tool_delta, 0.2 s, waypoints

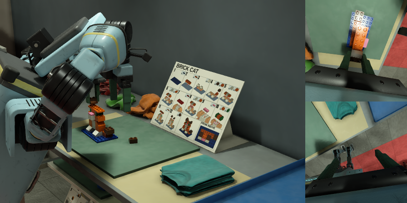R -104 473 1438, 0 100 0, 38 0 -92, 110. L -261 657 2031, 0 100 0, -85 0 -52, 31. Base. Camera 1613, 0 31 95, 100 1 0

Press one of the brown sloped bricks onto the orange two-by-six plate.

R500500500 L500500501500500500469 B500500500
